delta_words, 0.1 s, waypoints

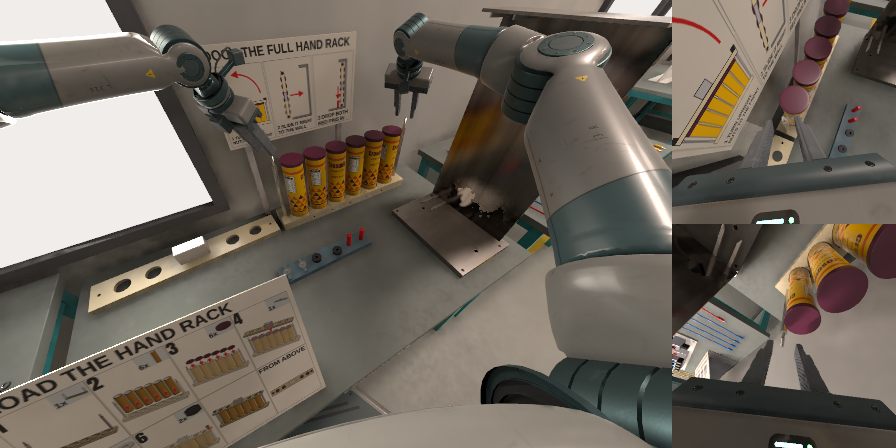R 243 312 823, 23 85 47, -90 0 44, 40. L -197 311 571, 23 87 44, 88 0 -47, 39. Base. Camera 624, 0 73 68, 100 0 0

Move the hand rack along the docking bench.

R right 10 down 27 away 13 tipaway 0 L right 7 down 28 away 13 tipaway 0 B500500500
